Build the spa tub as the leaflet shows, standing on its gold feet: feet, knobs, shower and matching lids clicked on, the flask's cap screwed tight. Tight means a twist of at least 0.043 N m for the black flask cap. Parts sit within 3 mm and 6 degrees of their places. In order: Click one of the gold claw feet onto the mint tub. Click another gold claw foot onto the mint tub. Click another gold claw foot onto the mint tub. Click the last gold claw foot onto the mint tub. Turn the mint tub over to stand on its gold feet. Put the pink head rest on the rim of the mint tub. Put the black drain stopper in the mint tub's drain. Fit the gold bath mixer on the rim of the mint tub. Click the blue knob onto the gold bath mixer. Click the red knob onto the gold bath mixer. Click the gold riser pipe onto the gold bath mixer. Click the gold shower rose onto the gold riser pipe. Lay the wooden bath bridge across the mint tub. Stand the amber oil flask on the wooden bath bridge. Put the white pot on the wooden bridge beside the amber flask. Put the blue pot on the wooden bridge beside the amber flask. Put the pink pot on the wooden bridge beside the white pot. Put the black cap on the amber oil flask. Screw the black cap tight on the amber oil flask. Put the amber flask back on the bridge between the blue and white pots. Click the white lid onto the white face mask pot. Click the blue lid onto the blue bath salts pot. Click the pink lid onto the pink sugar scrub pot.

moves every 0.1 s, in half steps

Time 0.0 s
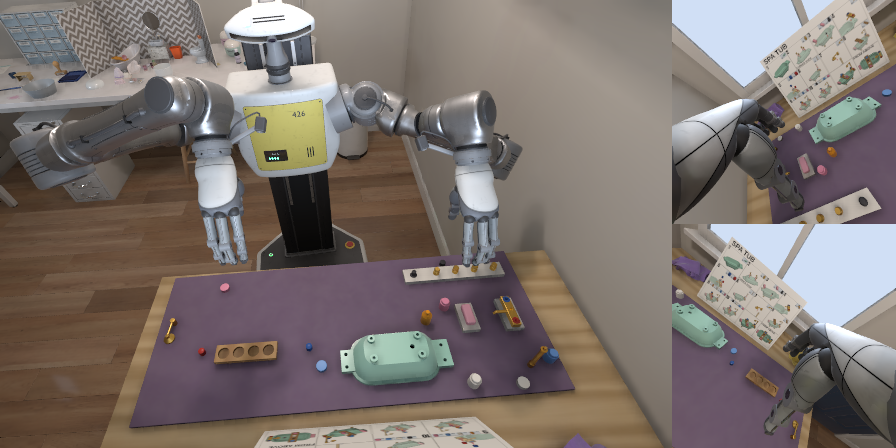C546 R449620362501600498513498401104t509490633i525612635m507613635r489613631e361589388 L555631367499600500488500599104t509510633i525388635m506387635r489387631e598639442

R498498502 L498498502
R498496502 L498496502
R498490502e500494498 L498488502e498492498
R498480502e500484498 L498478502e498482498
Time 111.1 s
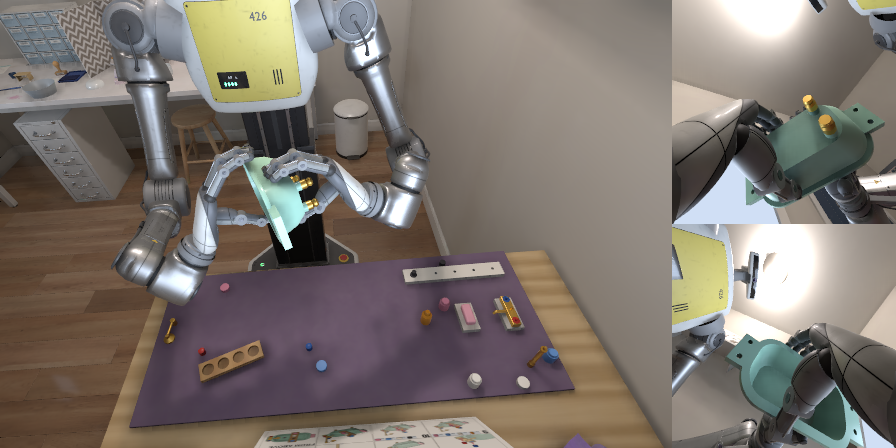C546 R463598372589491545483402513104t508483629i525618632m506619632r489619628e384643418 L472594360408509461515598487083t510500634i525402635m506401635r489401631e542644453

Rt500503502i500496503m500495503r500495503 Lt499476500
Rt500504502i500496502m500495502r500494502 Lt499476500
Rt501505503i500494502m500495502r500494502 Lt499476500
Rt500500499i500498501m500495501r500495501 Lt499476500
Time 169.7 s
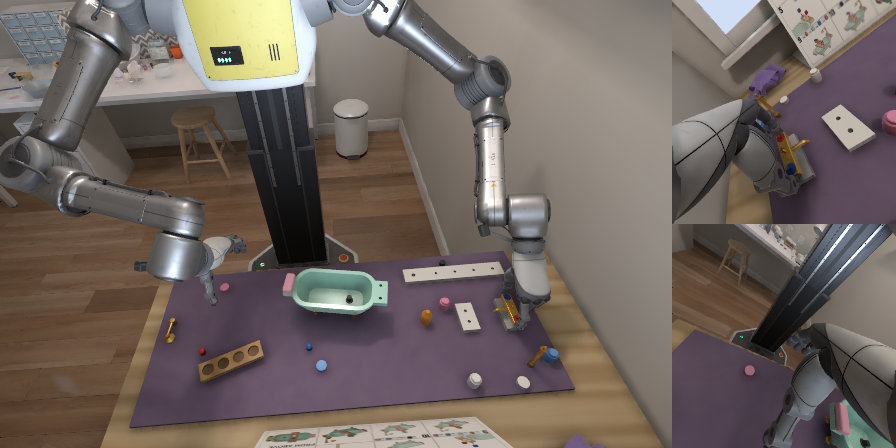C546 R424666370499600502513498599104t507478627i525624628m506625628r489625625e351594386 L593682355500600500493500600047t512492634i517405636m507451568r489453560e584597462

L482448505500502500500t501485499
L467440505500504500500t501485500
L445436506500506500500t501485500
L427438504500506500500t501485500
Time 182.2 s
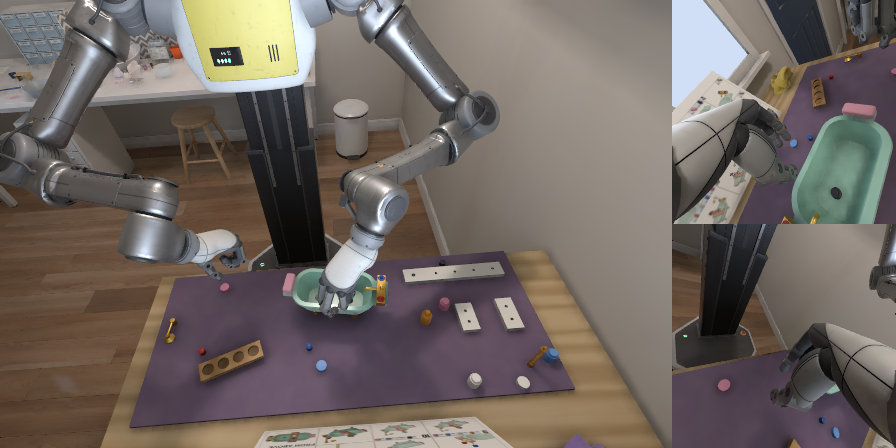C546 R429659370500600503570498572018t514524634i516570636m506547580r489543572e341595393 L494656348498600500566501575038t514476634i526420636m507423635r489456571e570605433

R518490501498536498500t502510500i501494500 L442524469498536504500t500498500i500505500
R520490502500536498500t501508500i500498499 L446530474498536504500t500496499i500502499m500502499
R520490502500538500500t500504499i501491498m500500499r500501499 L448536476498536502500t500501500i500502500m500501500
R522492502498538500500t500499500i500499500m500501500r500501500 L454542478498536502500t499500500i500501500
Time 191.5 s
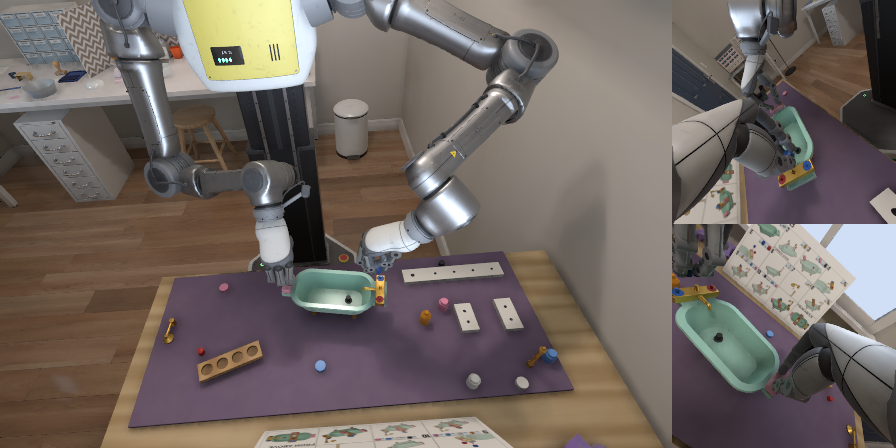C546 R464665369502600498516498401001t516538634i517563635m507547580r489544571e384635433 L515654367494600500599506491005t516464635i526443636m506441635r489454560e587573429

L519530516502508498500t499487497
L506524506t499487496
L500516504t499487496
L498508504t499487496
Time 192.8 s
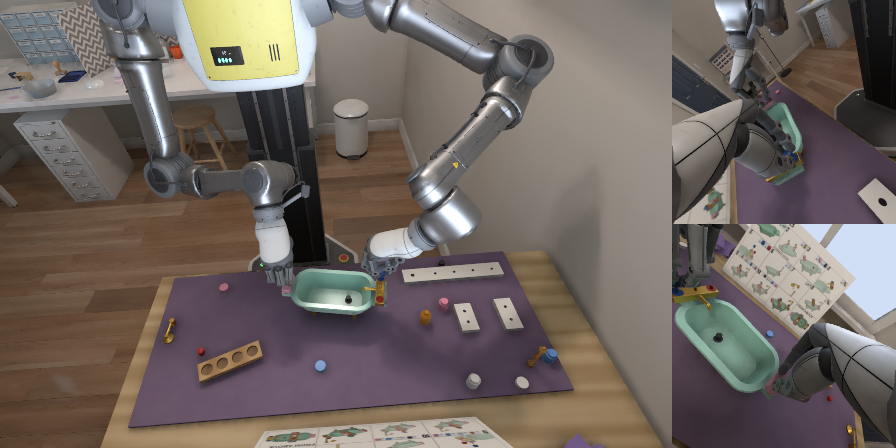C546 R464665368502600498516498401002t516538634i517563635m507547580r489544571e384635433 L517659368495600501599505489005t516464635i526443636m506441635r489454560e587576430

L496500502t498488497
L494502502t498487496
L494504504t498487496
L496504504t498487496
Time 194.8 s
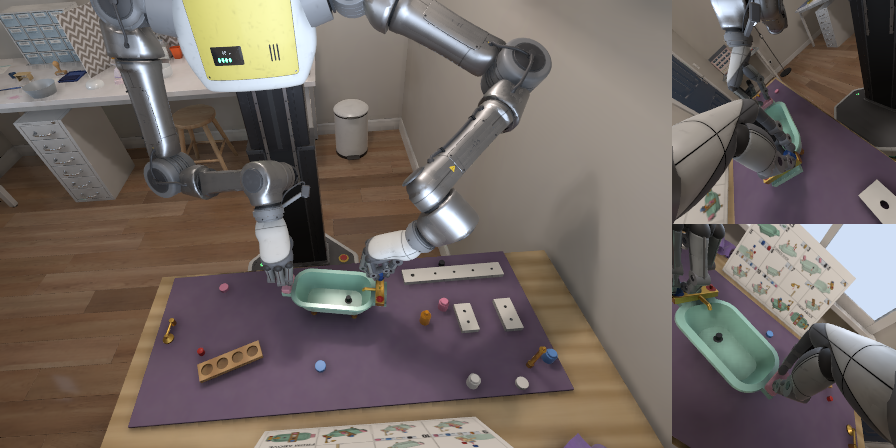C546 R464665368502600498516498401002t516537634i517563635m507547580r489544571e384635433 L516661368495600501599505489005t516464635i526443636m506441635r489454560e586578429

L498506502t496488497
L500506502t496488497
L498504502t496488497
L498504502t496488496
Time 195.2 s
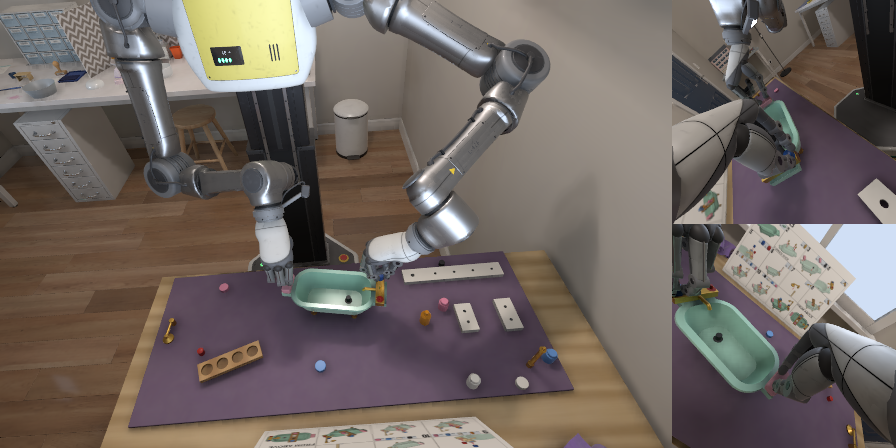C546 R464665368502600498516498401002t516537634i517563635m507547580r489544571e384635433 L516662368495600501599505489005t516464635i526443636m506441635r489454560e586578429

L498504502t496488496
Lt496488496
Lt496488496
Rt500501500 Lt496488496
Lt496488496
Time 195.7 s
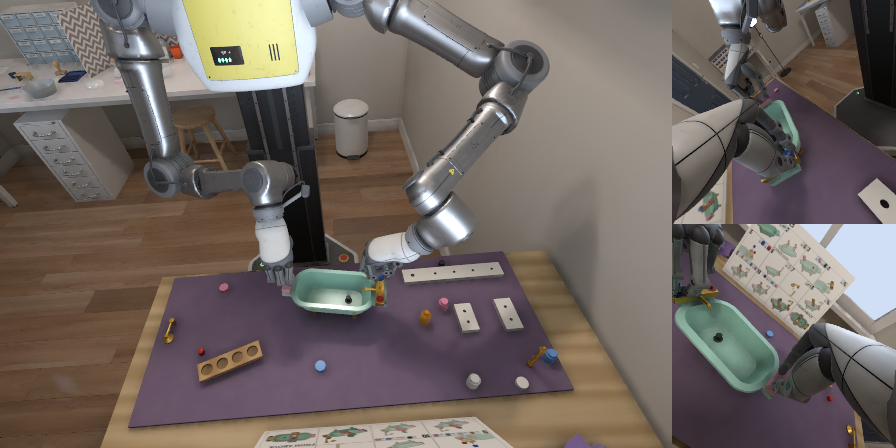C546 R464665368502600498516498401002t516537634i517563635m507547580r489544571e384635433 L516663368495600501599505489005t516464635i526443636m506441635r489454560e586579429

Lt496488497
Lt496488497
Lt496488497m500506497
L498500502t496488496
L498496502t496488496
Ri499501501 L498494502t496488496
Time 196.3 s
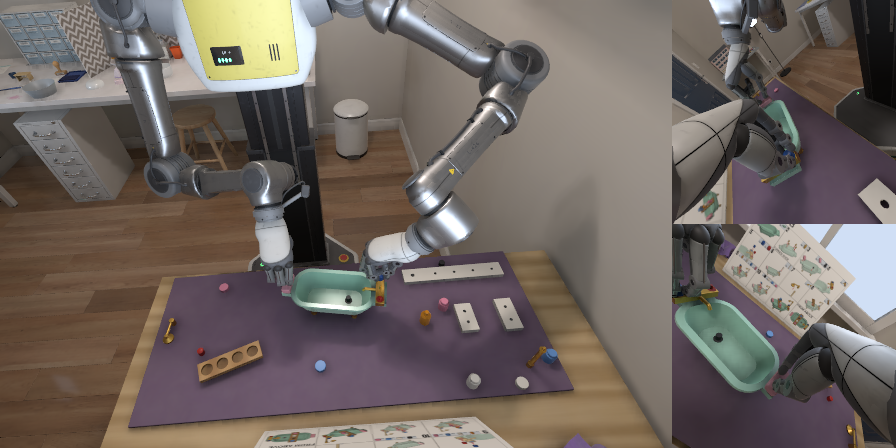C546 R464665368502600498516498401001t516538634i517563635m507547580r489544571e384635433 L516662368495600501599505489005t516464635i526443636m507441635r489454560e586579429

Rt500499500 L498494502t496488496
L498494502t496488496i499505498
Lt496488496
Lt496488496
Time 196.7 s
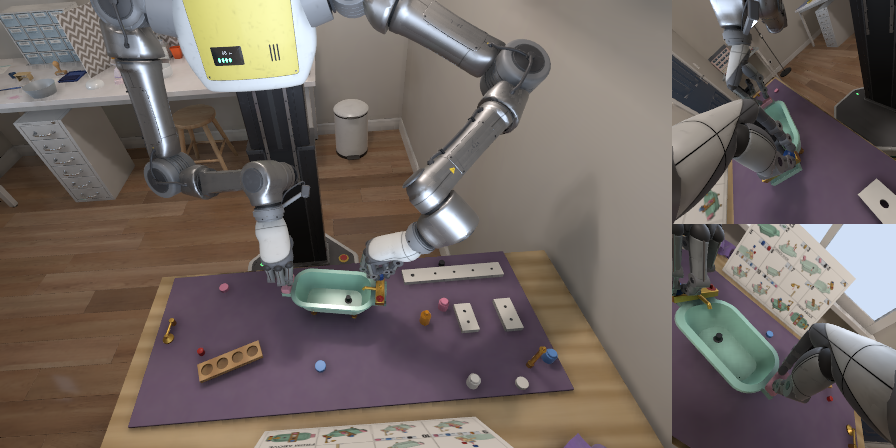C546 R464665368502600498516498401002t516537634i517564636m507547580r489544571e384635433 L517662368495600501599505489005t516464634i526444636m507441635r489454560e586578429

Ri500500499 Lt496488496
Lt496488496
Lt496488496
Lt496488496
Lt496488496
Lt497488496
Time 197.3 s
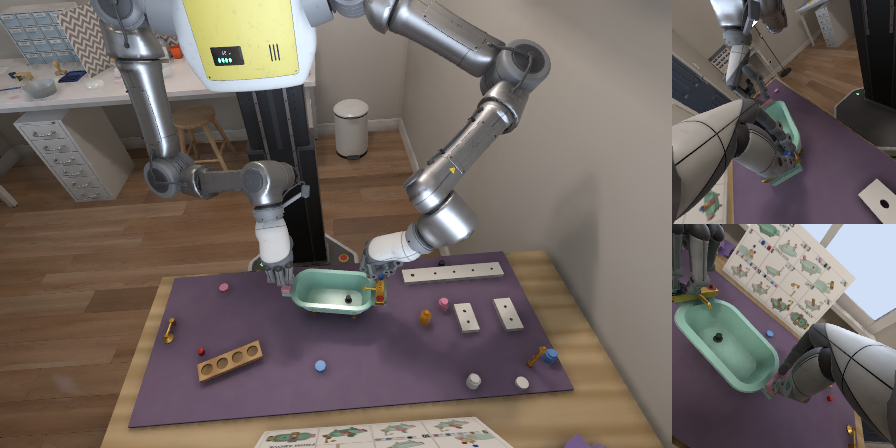C546 R464665368502600498516498401002t516537634i517563635m507547580r489544571e384635433 L516662368495600501599505489005t516464634i526444636m507441635r489454560e586578429

R498492502 Lt498494498i499502499m500503498
R498480502t500501500 L498502502t500500501i500501500m500501500
R494466502 L498504502t500501500i500499500m500499500
R486452501
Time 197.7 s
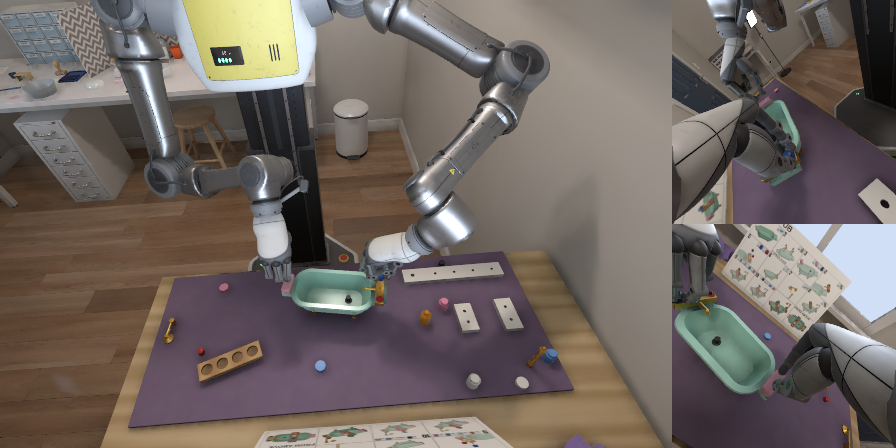C546 R463660368502600498516498401001t516538634i517563635m507547580r489544571e384635432 L516662368495600501599505489008t516465635i526442636m507440636r489454560e586579429

R460454503e477496490 Lt500500499i500499500m500499500
R427472504t500499500e444498502 Lt500501500i500499500m500499500
R401492504e420498518 L498492504t499505500i500494500m500495500r500500501
R389504505e409494529 L498482504t499508500i500486500m500488500r500502505
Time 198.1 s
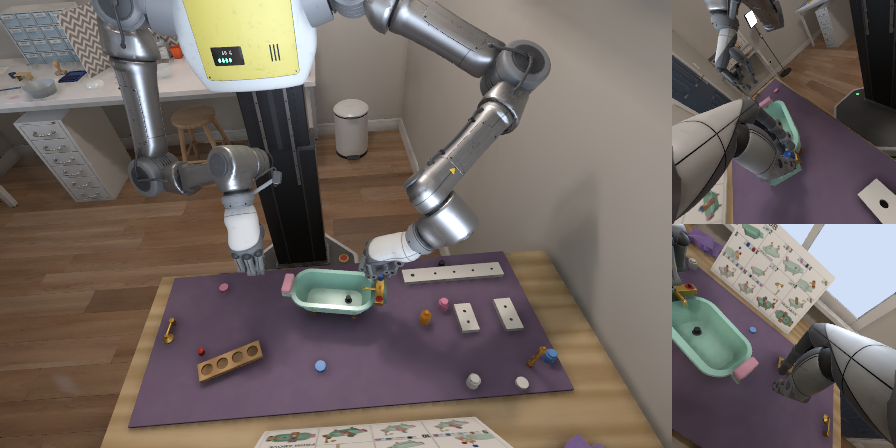C546 R447655369502600498516498401002t516537634i517563635m507547580r489544571e373635433 L517662368495600501599505489014t515468634i526439636m507437636r489454561e586578429

R389512507e405490537 L490470499t499509500i499484500m500486500r500503507
R389518507e404486541 L478462496500498500500m500490500r500503507
R389522505e404480543 L457462489500496500500t500502500i500496500m500496500r500501506
R389524503e406472545 L431472480500496500500r500500504
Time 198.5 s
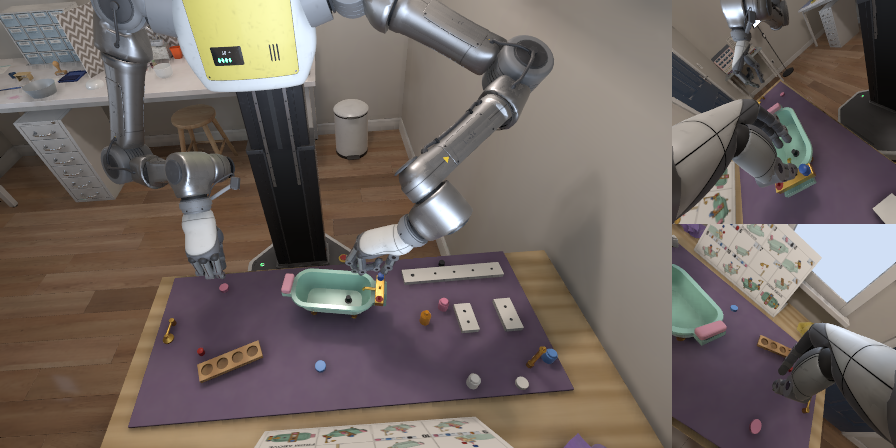C546 R423660370502600498517498401002t516537634i517563635m507547580r489544571e352632443 L510654366495600501599505491034t514475634i526425636m507425636r489457569e586576428

R398526502e416468541 L412484475500496500500t500498500
R411526503e431470537 L404492474500496500500r500500501
R434522503e449476530 L400496472500496500500r500500501
R456518504e468484522 L400498472500496500500
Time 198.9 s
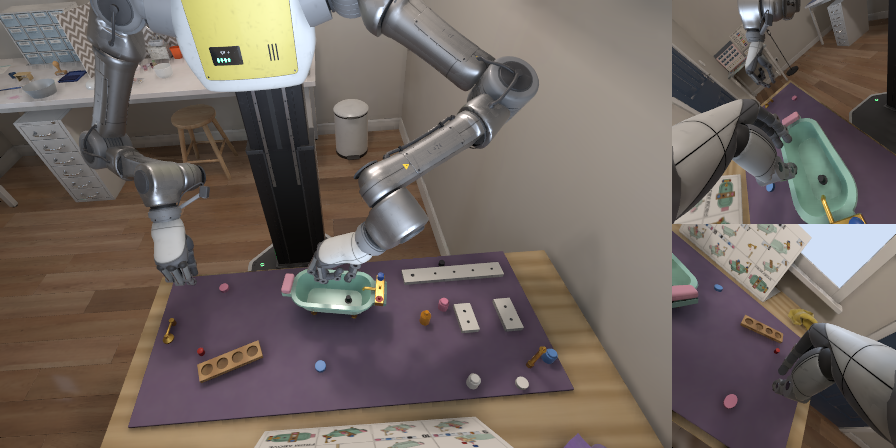C546 R406665370502600499517498401002t516537634i517563635m507547580r489544571e337625451 L489653360495600502600505493032t515473634i526426636m507425636r489457571e577581417

R476514504 L400502470498496500500
R490506501 L400506470498496502500
L402508470498496502500e432528450
L404510472498496500500e428524452
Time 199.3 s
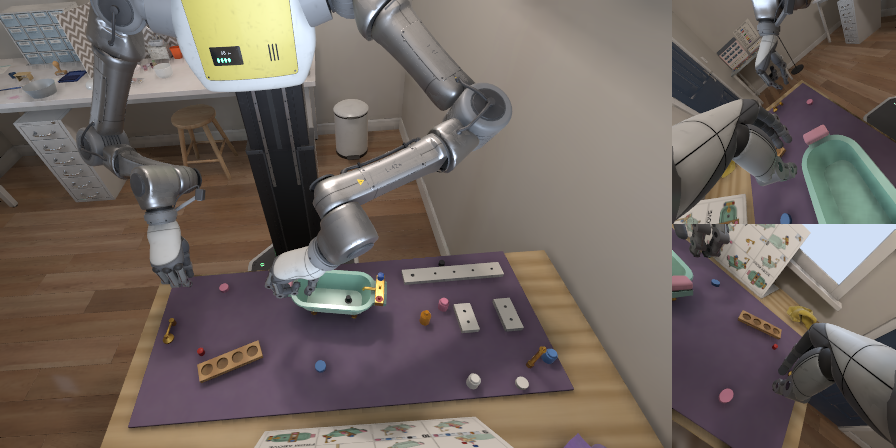C546 R404666370502600498516498401002t516537634i517563635m507547580r489544571e334624453 L468655353495600502600505496032t515473634i526426636m507425636r489457571e563588405

L404510472498496500500e423526456
L402514474498496500500e419526459
L402516472498496502500
L404518472498496502500
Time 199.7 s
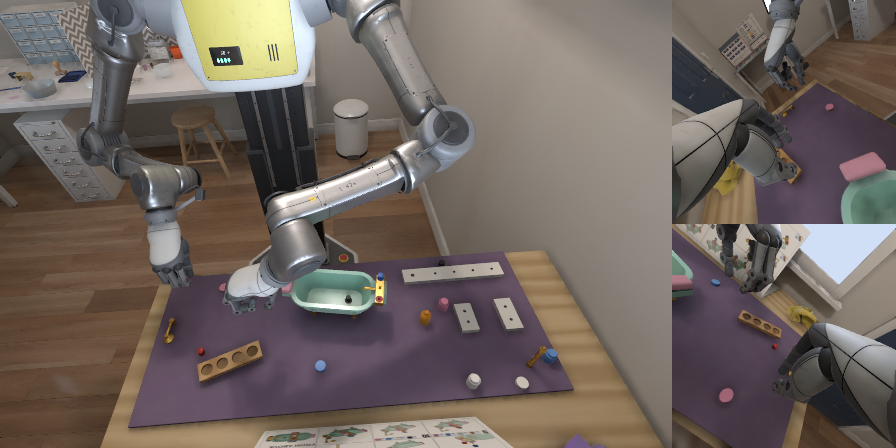C546 R404666370502600498516498401002t516537634i517563635m507547580r489544571e334624453 L446659346495600502600505499032t515473634i526426636m507425636r489457571e545593396

L406522472498494500500
L408526475
L410530477496496502500
L411536479496496502500
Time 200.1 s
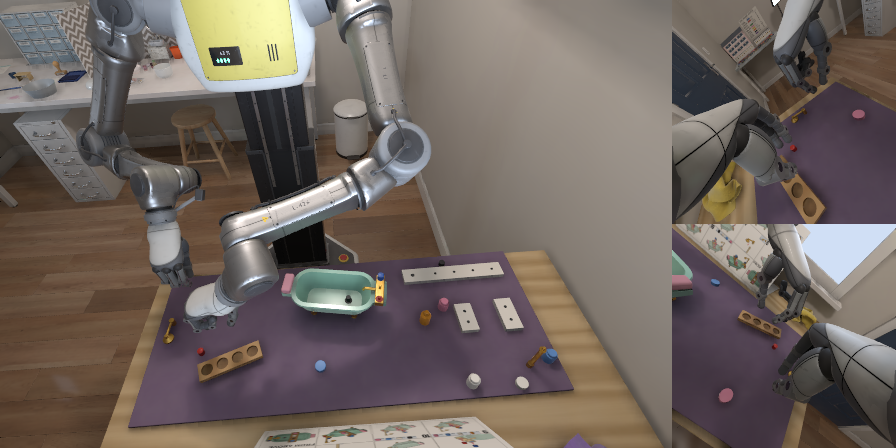C546 R404666370502600498516498401002t516537634i517563635m507547580r489544571e334624453 L426665340495600502600505502032t515473634i526426636m507425636r489457571e525597390

L417542479498494500500
L431548480498494500500
L451548486
L475544492
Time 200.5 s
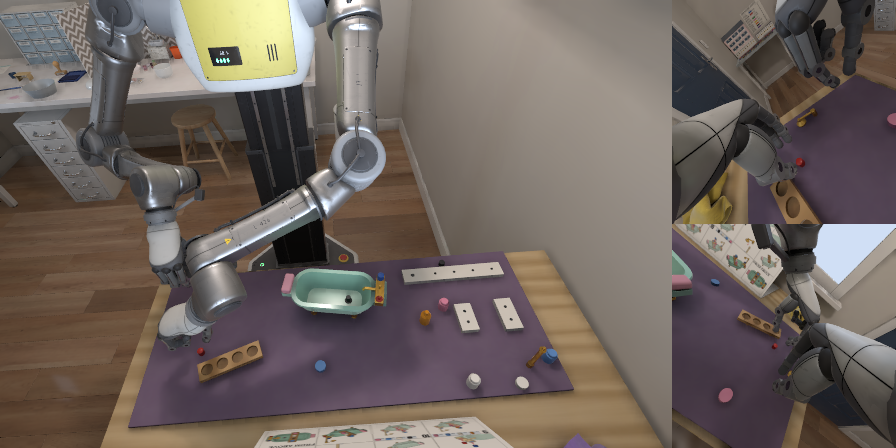C546 R404667370502600498516498401002t516537634i517563635m507547580r489544571e334624453 L412675337495600502600505505032t515473634i526426636m507425636r489457571e504600390

L490534497498496502500
L500524502
L504514502
L502508502498500500500
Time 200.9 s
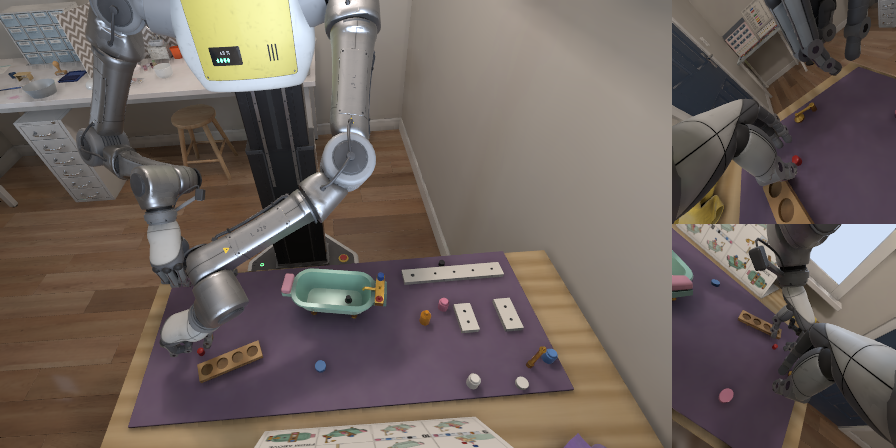C546 R404666370502600498516498401002t516537634i517563635m507547580r489544571e334624453 L411680336495600501600505506032t515473634i526426636m507425636r489457571e500602391

hold
hold
hold
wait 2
L504498502
